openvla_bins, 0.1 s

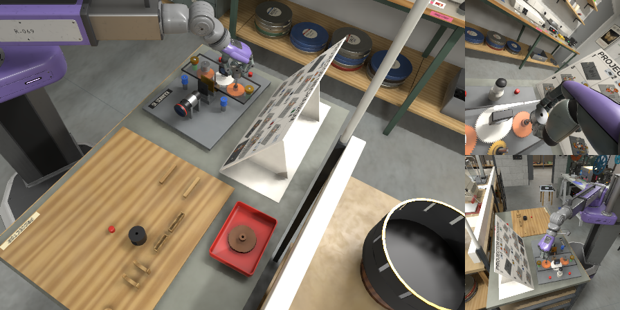R 13 -265 1064, -7 56 83, 98 -11 15, 24, tips 15 28 122, 24 67 123, 6 68 123, -8 28 65, -17 31 57. Base. Camera 842, 6 -56 -83

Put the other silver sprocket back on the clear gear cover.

128 129 128 128 128 128 27 128 128 128 128 128 128 128 128 128 128 128 128 128 128 128 128 128 128
